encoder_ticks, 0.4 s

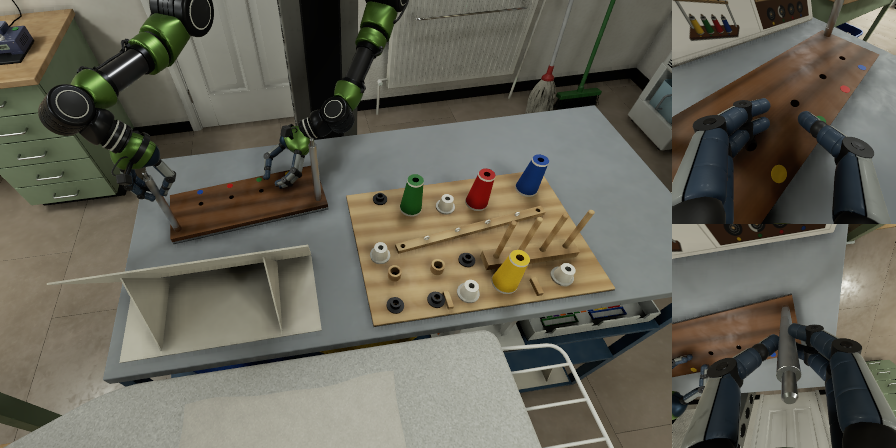R joints 37 30 62 36 -111 66, 541 -492 165, 0 0 -100, -10 -100 0, 6, tips 0 -12 144, 12 13 146, -12 10 146. L joints -42 13 47 87 -46 -1, 448 -237 44, 56 -66 -50, -76 -65 0, 30, tips 0 24 145, 12 -23 147, -12 -23 147. Torso joints 837. Base. Camera 1207 -209 813, -59 10 -80, 21 98 -4
2468,2392,2752,2457,784,2802,6,0,-12,144,12,13,146,-12,10,146,1571,2193,2582,3035,1519,2035,30,0,24,145,12,-23,147,-12,-23,147,837,0,0,2048

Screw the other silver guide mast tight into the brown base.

2479,2302,2894,2497,1010,3169,0,0,5,136,12,-2,140,-12,-2,141,1573,2197,2568,3042,1516,2030,33,0,25,145,12,-23,147,-12,-28,148,837,0,0,2048
